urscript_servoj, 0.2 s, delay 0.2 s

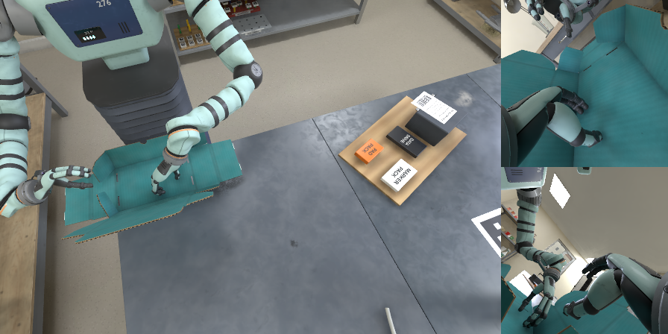R joints 21 29 -4 90 154 -84 -61, 460 -142 892, 13 90 -42, 6 41 91, 60, tips 13 3 105, 18 75 105, 3 76 105. L joints 46 33 -45 101 74 -74 13, 474 34 775, 0 0 -100, -44 90 0, 44, tips 13 -12 104, 18 -68 105, 3 -69 105. Torso joints 205. Base. Camera 867 176 1483, -46 14 -88, 31 95 -2
servoj([0.3676, 0.5107, -0.0746, 1.5730, 2.6937, -1.4618, -1.0676]) # right
rq_move(66) # right
set_thumb([0.013, 0.003, 0.105]) # right
set_index([0.018, 0.075, 0.105]) # right
set_middle([0.003, 0.076, 0.105]) # right
servoj([0.7980, 0.5833, -0.7790, 1.7650, 1.2963, -1.2936, 0.2345]) # left
rq_move(115) # left
set_thumb([0.013, -0.012, 0.104]) # left
set_index([0.018, -0.068, 0.105]) # left
set_middle([0.003, -0.069, 0.105]) # left
set_torso([0.205])
set_base([0.000, 0.000, 0.0000])

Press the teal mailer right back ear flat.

servoj([0.4702, 0.4092, -0.0483, 1.4335, 2.6549, -1.5063, -1.0737]) # right
servoj([0.7917, 0.5796, -0.7879, 1.7489, 1.2922, -1.2938, 0.2269]) # left
rq_move(86) # left
set_thumb([0.012, -0.004, 0.104]) # left
set_index([0.018, -0.072, 0.105]) # left
set_middle([0.003, -0.066, 0.106]) # left
set_torso([0.204])
